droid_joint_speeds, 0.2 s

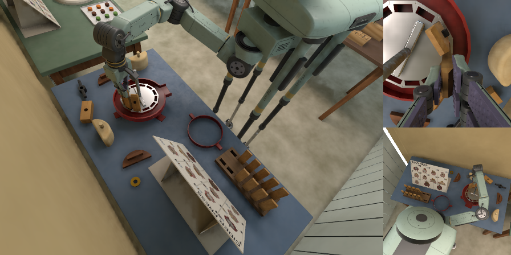R joints 61 107 -81 94 -72 97 -85, 732 -104 200, 0 0 -100, 86 51 1, 11. Torso joints 619. Base. Camera 804 453 840, -33 -39 -86, -87 47 12

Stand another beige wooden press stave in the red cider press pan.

[0.01, -0.04, -0.04, 0.03, -0.04, -0.04, 0.01, 1.00, 0.000, 0.000, 0.000, 0.00]
